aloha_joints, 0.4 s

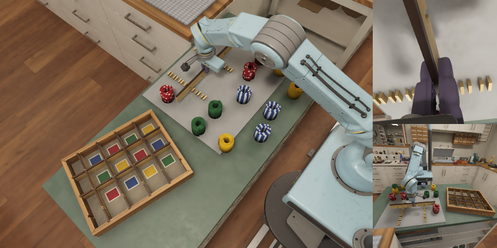R joints -10 58 -20 75 6 60 58, 687 -7 56, 0 0 -100, -100 0 0, 4. Torso joints 528. Base. Camera 259 502 910, 34 -29 -89, -75 -66 -7
[-0.176, 1.013, -0.354, 1.305, 0.110, 1.049, 1.014, 0.05, 0.528, 0.000, 0.000, 0.000]

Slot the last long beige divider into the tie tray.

[-0.187, 0.933, -0.378, 1.289, 0.048, 1.164, 0.994, 0.00, 0.528, 0.000, 0.000, 0.000]
